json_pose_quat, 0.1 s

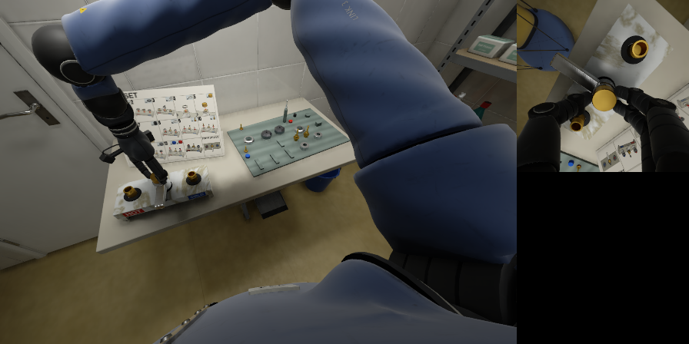R 584 199 130, 0 1 -100, 80 59 0, 35, tips 0 -29 177, 15 28 178, -15 28 179. Base. Camera 131 -23 591, 62 -18 -77, -28 -96 0
{"arm": {"position": [0.584, 0.199, 0.130], "rotation": [0.004, -0.451, -0.893, -0.004], "gripper": 0.035, "thumb": [0.000, -0.029, 0.177], "index": [0.015, 0.028, 0.178], "middle": [-0.015, 0.028, 0.179]}, "base": [0.000, 0.000, 0.000]}

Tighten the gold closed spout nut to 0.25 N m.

{"arm": {"position": [0.584, 0.198, 0.131], "rotation": [0.005, -0.287, -0.958, -0.003], "gripper": 0.040, "thumb": [0.000, -0.032, 0.177], "index": [0.015, 0.032, 0.178], "middle": [-0.015, 0.032, 0.179]}}
